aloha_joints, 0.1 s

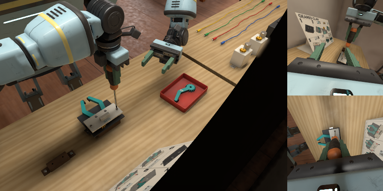R joints 120 -6 -86 92 -85 93 -1, 376 120 213, 0 0 -100, 99 16 0, 29. L joints -12 114 -13 122 -128 -57 15, 394 271 200, 42 -91 0, -91 -42 0, 66. Torso joints 417. Base. Camera 838 -115 688, -53 42 -74, 60 80 2
[-0.206, 1.983, -0.230, 2.126, -2.239, -0.994, 0.257, 0.60, 2.101, -0.101, -1.499, 1.601, -1.489, 1.630, -0.021, 0.26, 0.417, 0.000, 0.000, 0.000]

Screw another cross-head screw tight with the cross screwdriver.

[-0.207, 1.982, -0.230, 2.126, -2.239, -0.995, 0.257, 0.60, 2.090, -0.113, -1.490, 1.584, -1.497, 1.648, -0.488, 0.00, 0.417, 0.000, 0.000, 0.000]
